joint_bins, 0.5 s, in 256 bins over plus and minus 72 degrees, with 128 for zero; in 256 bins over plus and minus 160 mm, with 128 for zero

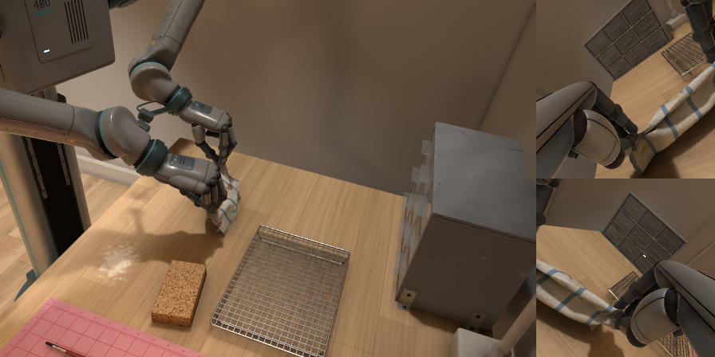R joints 109 51 52 115 -142 -30 85, 563 -74 77, 23 18 -96, 83 48 29, 0, tips 16 40 120, 23 54 121, 6 51 121, -8 29 64, -17 31 56. L joints 124 14 43 126 -99 -92 171, 484 64 74, 27 8 -96, -88 -38 -28, 0, tips 16 -40 120, 23 -52 120, 6 -51 122, -8 -28 64, -17 -31 57. Torso joints 728. Camera 928 -561 603, -37 71 -60, 85 52 9

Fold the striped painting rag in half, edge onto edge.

113 141 137 136 101 126 139 1 128 128 128 128 128 128 128 128 128 128 128 128 128 128 128 57 159 179 130 114 54 128 0 128 128 128 128 128 128 128 128 128 128 128 128 128 128 128 128
